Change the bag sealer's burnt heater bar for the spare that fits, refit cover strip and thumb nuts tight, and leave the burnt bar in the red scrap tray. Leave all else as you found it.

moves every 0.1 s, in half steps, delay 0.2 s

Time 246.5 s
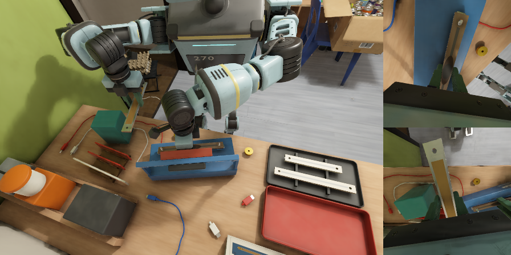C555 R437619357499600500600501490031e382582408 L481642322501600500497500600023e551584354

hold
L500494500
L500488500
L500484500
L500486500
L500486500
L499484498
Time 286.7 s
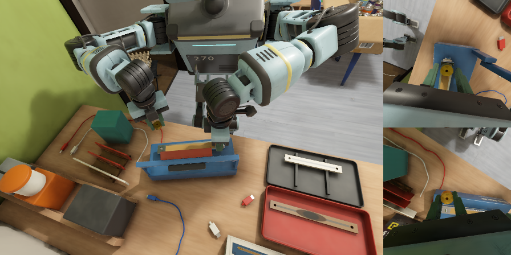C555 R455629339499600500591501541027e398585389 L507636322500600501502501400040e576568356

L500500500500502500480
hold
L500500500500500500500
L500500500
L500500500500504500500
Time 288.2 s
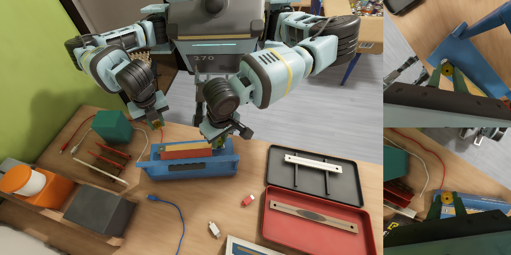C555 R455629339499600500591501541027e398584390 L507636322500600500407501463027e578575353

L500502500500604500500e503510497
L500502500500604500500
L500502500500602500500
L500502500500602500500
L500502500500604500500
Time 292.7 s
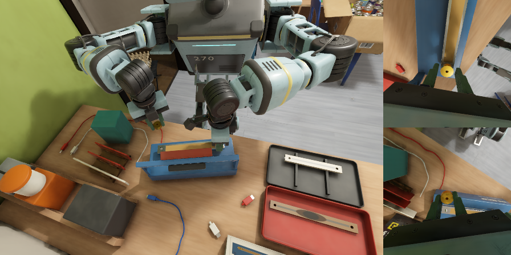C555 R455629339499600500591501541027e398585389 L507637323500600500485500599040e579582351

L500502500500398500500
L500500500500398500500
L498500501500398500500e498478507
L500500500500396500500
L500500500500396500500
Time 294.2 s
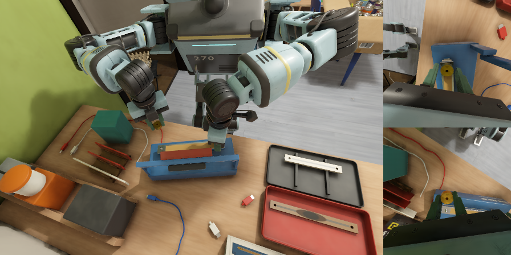C555 R455629339499600500591501541027e398584390 L507637322500600500489500401040e576569355

hold
L500500500
L500500500500500500480
hold
L500500500
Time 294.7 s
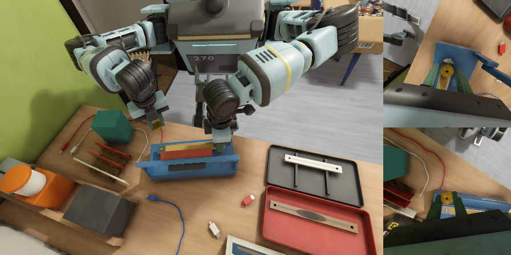C555 R455629339499600500591501541027e398584389 L507637322500600500502500400033e576569355

hold
L500500500500512500500
L500500500500534500500
L500500500500558500490
L500500500500582500500
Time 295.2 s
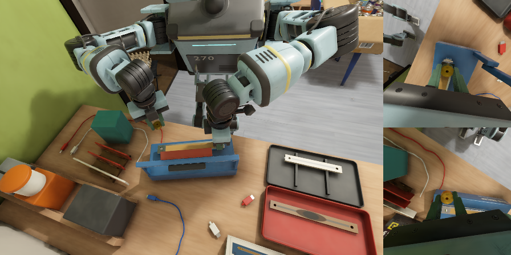C555 R455629339499600500591501541027e398584390 L507637322500600500495500400027e576570355

L500500500500598500500
L500500500500602500500
L500500500500604500500e503514495
L499500498500604500500
L499500498500602500500
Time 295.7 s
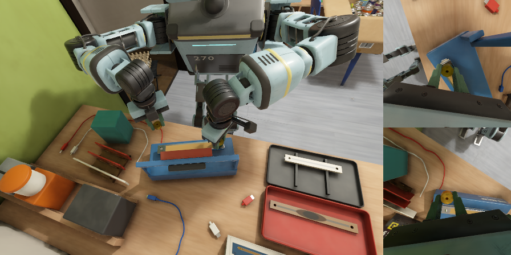C555 R455629339499600500591501541027e398584390 L507637322500600501422501437027e578574353

L499502498500602500500
L499502498500604500500
L499500498500602500500e503510497
L499500498500602500500
L499500498500604500500
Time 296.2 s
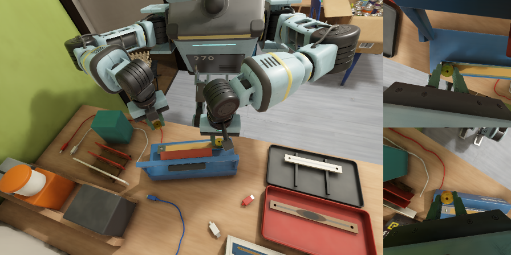C555 R455629339499600499591501541027e398584390 L507637323501600500405501530027e579579352

L499500498500604500500
L499500498500602500500
L499500498500602500500
L497500500500602500500e499508498
L497500500500604500500
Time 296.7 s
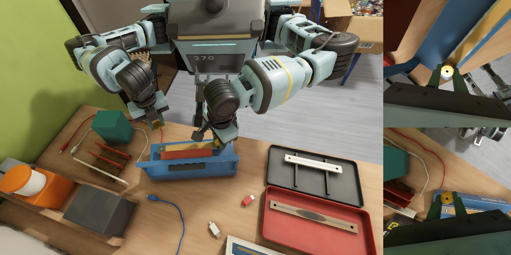C555 R455629339499600500591501541027e398584390 L508637323501600500481501598027e579583351

L497500500500604500500
L497500500500602500500
L498500501500602500500e499504498
L498500501500604500500
L498500501500604500500
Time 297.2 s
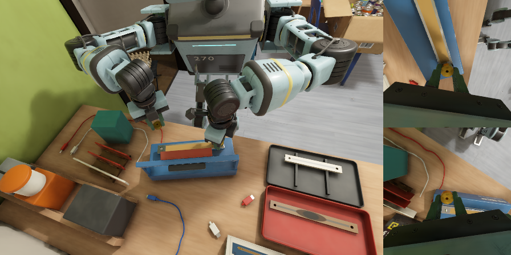C555 R455629339499600500591501541027e398585390 L508637322500600499571501570027e580585350

L498500501500604500500
L498500501500602500500
L498500501500602500500
L500500500500604500500
L500500500500592500500e500502500
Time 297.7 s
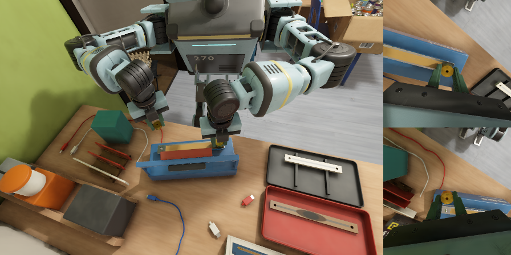C555 R455629339499600500591501541027e398584390 L508638322499600500598501480027e579588349

L501500502500570500500
L501500502500544500500
L501500502500520500500
hold
hold
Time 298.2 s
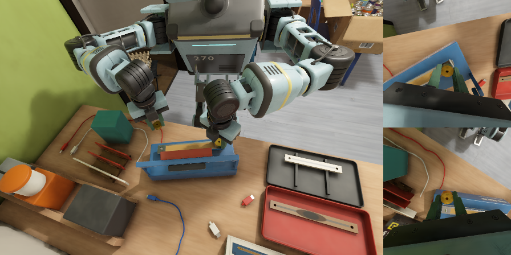C555 R455629339499600500591501541027e398584390 L508638322499600500572501431027e580589349

L501498502500498500515
L501498502500498500513
hold
L500500500
L499500498500496500500
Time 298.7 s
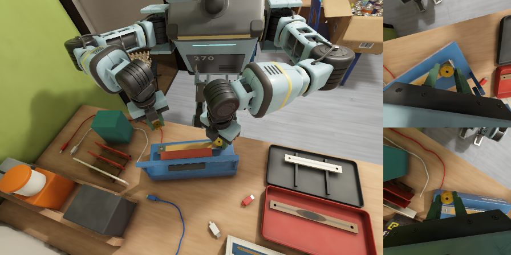C555 R455629339499600500591501541027e398584389 L508637322499600500572501431040e580589349

L499502498500478500500
L500502500500456500500
L500500500500428500500
L500500500500408500500
L498500501500400500500e500486503
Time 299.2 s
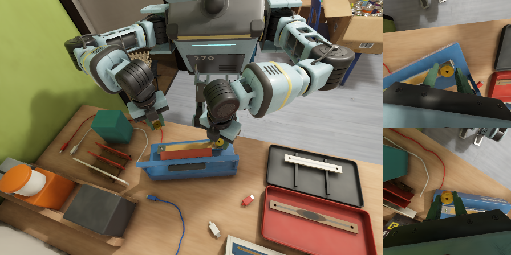C555 R455629339499600500591501541027e398584390 L508638322499600500587501450040e580589349

L498500501500398500500
L500500500500396500500
L500500500500396500500
L500500500500398500500
L500500500500398500500
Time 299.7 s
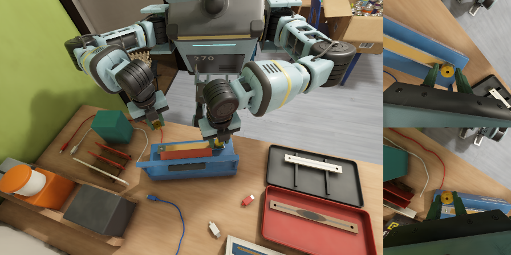C555 R455629339499600500591501541027e398585390 L508638322500600499590500543040e579586350

L502500499500396500500e500486503
L502500499500396500500
L500500500500398500500
L500502503500398500500
L500500500498398501500
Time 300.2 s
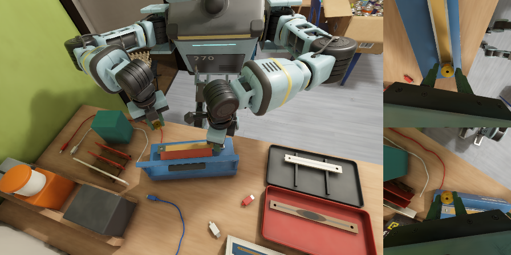C555 R455629339499600500591501541027e398584389 L507638323501600500505500600040e579584350

L500500500500398500500e502482506
L500500500500396500500
L500498500500396500500
L500498500500398500500
L500500500500398500500
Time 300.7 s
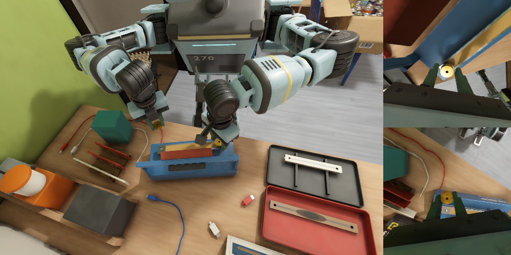C555 R455629339499600500591501541027e398584390 L507638323501600500425500567040e579580351

L500500500500398500500
L500500500500398500500e495478507
L500500500500396500500
L498500501500396500500
L500500500500398500500
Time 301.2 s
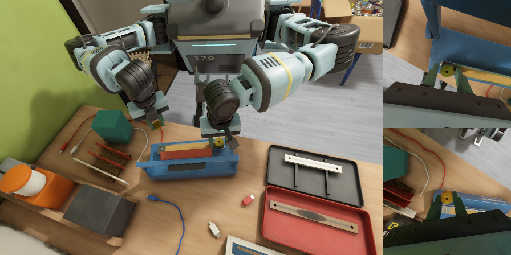C555 R455629339499600500591501541027e398584390 L507638322500600500403500476040e578575353

L500500500500398500500
L500498500500398500500
L500498500500400500500
L500500500500418500500
L500500500500442500500
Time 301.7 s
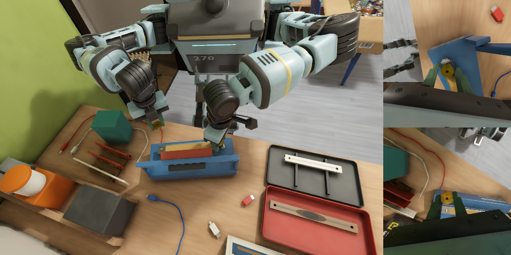C555 R455629339499600500591501541027e398584390 L507637322500600500466500406040e577571354

L500500500500470500500
hold
L500500500
L500500500500500500480
hold
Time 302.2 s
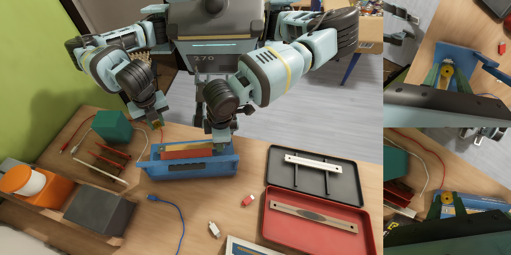C555 R455629339499600500591501541027e398584390 L507637322500600500502500400040e576570355

hold
hold
L500500500500504500500
L500500500500522500500e501498502
L500500500500546500490
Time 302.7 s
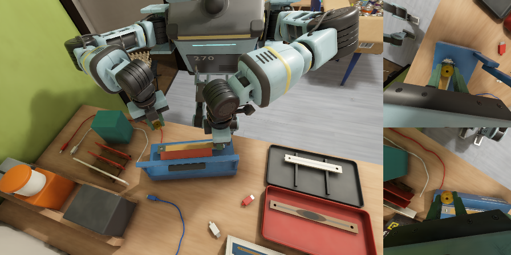C555 R455629339499600500591501541027e398584390 L507638322500600500501500400027e576570355

L500500500500572500500
L500500500500592500500
L500500500500600500500
L502500499500602500500
L502500499500602500500
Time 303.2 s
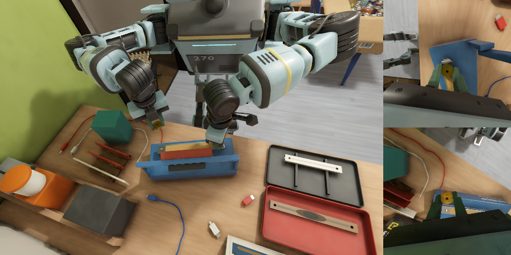C555 R455629339499600500591501541027e398584390 L507638322500600500444500417027e578574353

L502500499500604500500e505512496
L500500497500604500500
L500500497500602500500
L499500498500602500500
L499500498500604500500
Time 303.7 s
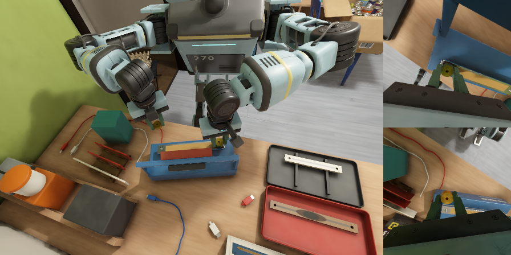C555 R455629339499600499591501541027e398584390 L507638323500600500401500510027e579578352

L499500498500604500500
L499500498500602500500e502508499
L499500498500602500500
L499500498500600500500
L499500498500582500500
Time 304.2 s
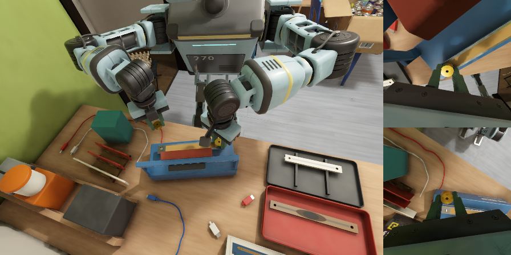C555 R455629339499600500591501541027e398585389 L508638323500600500445500583027e579582351

L499500498500558500500
L497500500500530500500
L497500500500510500500
hold
hold
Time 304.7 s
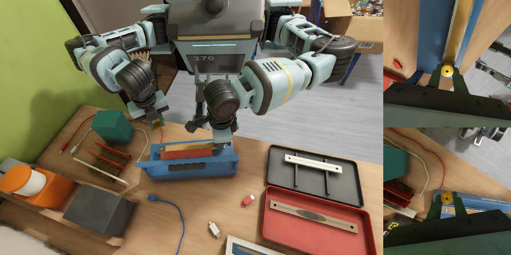C555 R455629339499600499591501541027e398585389 L508638323501600500498500600027e579584350

L497500500500514500500
L497500500500530500500
L498500501500548500500
L498500501500562500500
L498500501500566500500e500500500
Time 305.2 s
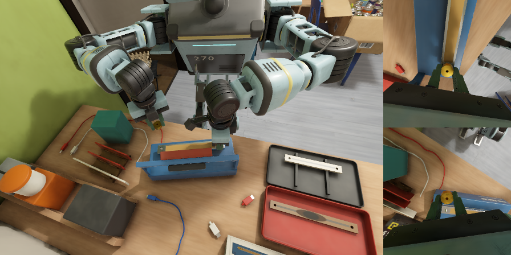C555 R455629339499600500591501541027e398585389 L508638323500600500520500598027e579585350

L497500500500568500500
L497500500500568500500
L497500500500568500500
L498500501500568500500
L498500501500568500500
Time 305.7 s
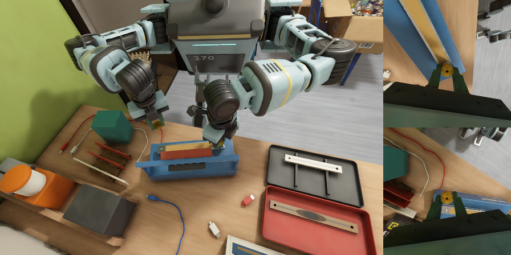C555 R455629339499600500591501541027e398584389 L508638322500600500570500571027e579586350

L498500501500568500500
L498500501500570500500
L498500501500570500500
L498500501500568500500e504500502
L498500501500568500500
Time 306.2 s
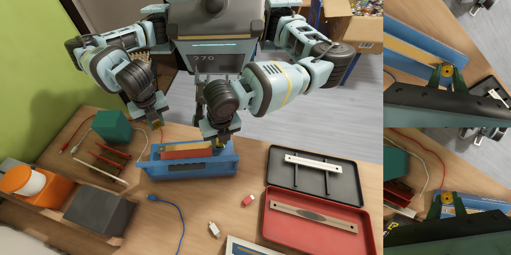C555 R455629339499600500591501541027e398584390 L508638322500600499599500513027e579588350

L498500501500568500500
L500500500500568500500
L500500500500566500500
L500500500500554500500
L500500500500538500500
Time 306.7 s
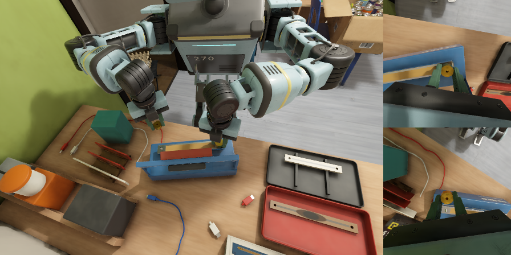C555 R455629339499600499591501541027e398585390 L508638322500600500584500445027e579589349

L500500500500520500500
hold
hold
L500500500500506500500
L500500500500512500500
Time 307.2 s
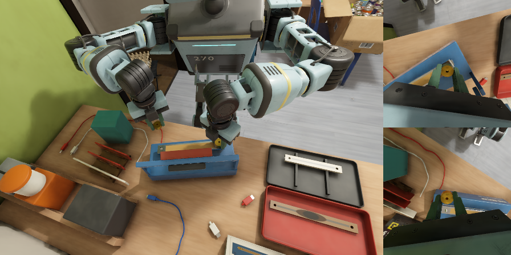C555 R455629339499600500591501541027e398585389 L508638322500600500572500431027e579590349

L500500500500520500500
L500500500500526500500
L500500500500526500500
L500500500500526500500
L500500500500522500500
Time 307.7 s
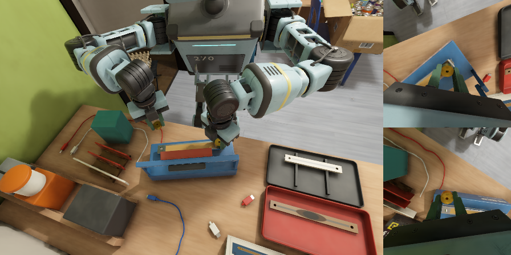C555 R455629339499600500591501541027e398585389 L508638322500600500560500420027e579590349

L500500500500516500500
hold
hold
L500500500500500500515
L500500500500500500513
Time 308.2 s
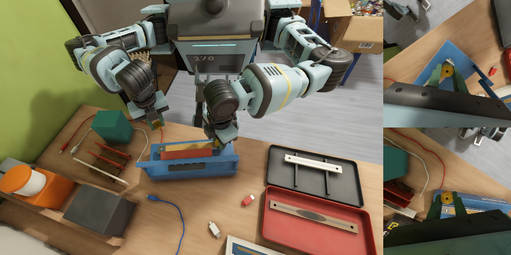C555 R455629339499600500591501541027e398585389 L508638322499600500547500412027e579591349

hold
hold
L500500500500496500500
L500500500500478500500
L500500500500456500500e500492500
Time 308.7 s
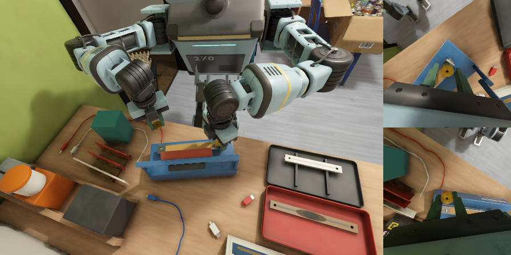C555 R455629339499600500591501541027e398585389 L508638322499600500548500412040e579591349

L501500502500428500500
L501500502500408500500
L500500500501400502500
L499498498501398502500e500486503
L500500500500396500500
